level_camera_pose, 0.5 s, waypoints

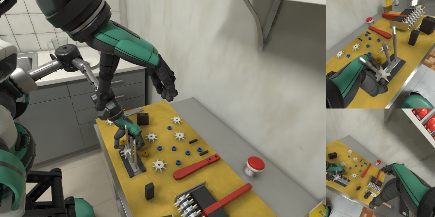R -44 178 275, 0 100 0, 87 0 49, 96, tips 15 -12 123, 21 106 124, 4 106 125, -13 107 122, -28 104 102. L -101 531 447, -12 95 -30, -98 -15 -10, 15, tips 19 -26 107, 17 -66 108, 6 -45 65, -10 -42 58, -22 -41 53. Base. Camera 613, 3 59 81, 100 -6 0
R489545319500600500587500549096t500500500i500500500m500500500r500500500l500500500 L475633362488595470402485490015t500500500i500500500m500500500r500500500l500500500 B500500500

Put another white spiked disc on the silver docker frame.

R489544319 Lt500501500l501501500
